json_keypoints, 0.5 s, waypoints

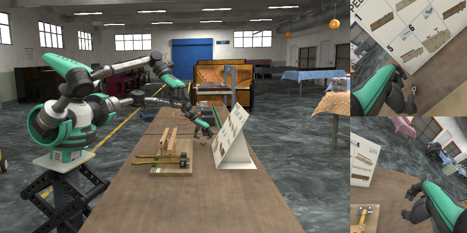R 628 -63 1180, -1 0 -100, 97 -24 -1, 31, tips 15 24 125, 24 69 125, 7 70 125, -10 40 66, -22 39 60. L 609 491 884, -1 0 -100, -99 -12 1, 28, tips 16 -17 107, 16 -77 108, 6 -43 74, -10 -40 66, -21 -39 59. Base. Camera 1030 -1336 1376, -31 93 -18, 95 31 -2
{"right": {"points": [628.4, -63.0, 1299.7, 602.9, -56.9, 1179.9, 652.1, -69.2, 1179.5], "thumb": [14.9, 23.9, 124.6], "index": [23.7, 69.3, 125.0], "middle": [6.6, 69.8, 124.7], "ring": [-9.9, 40.1, 65.9], "little": [-21.5, 39.2, 59.6]}, "left": {"points": [610.3, 490.7, 1003.9, 585.7, 488.0, 884.1, 632.9, 493.9, 883.7], "thumb": [15.6, -17.4, 106.9], "index": [16.0, -76.6, 107.7], "middle": [6.2, -43.4, 74.1], "ring": [-9.7, -40.0, 65.8], "little": [-21.0, -39.4, 59.2]}, "base": [0.0, 0.0, 0.000]}

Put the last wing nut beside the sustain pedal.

{"right": {"points": [628.3, -63.0, 1299.8, 602.7, -56.9, 1179.9, 652.0, -69.2, 1179.6], "thumb": [14.8, 23.9, 124.6], "index": [23.7, 69.2, 125.0], "ring": [-9.8, 39.9, 65.1], "little": [-21.4, 39.2, 59.7]}, "left": {"points": [609.5, 490.6, 977.5, 584.2, 488.1, 857.6, 633.4, 494.4, 857.4], "thumb": [15.2, -15.9, 107.1], "index": [15.8, -77.9, 107.6], "middle": [6.2, -43.4, 74.2], "ring": [-9.8, -40.1, 65.2], "little": [-20.7, -39.5, 58.9]}, "base": [0.2, 0.1, 0.000]}
